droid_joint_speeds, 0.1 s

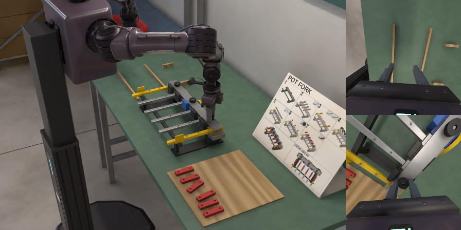R joints 104 49 -131 105 -59 1 -166, 445 -264 107, 0 0 -100, 78 62 0, 29. L joints 113 75 -130 112 -71 -2 30, 395 369 149, 0 1 -100, 100 -9 0, 54. Torso joints 858. Base. Camera -395 -1476 1084, 40 73 -55, 87 -50 -3

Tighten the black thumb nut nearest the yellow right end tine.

[-0.20, 0.11, 0.29, -0.02, -0.17, -0.10, 1.66, 1.00, 0.00, 0.00, 0.00, 0.00, 0.00, 0.00, 0.00, 0.51, 0.001, 0.000, 0.000, 0.00]
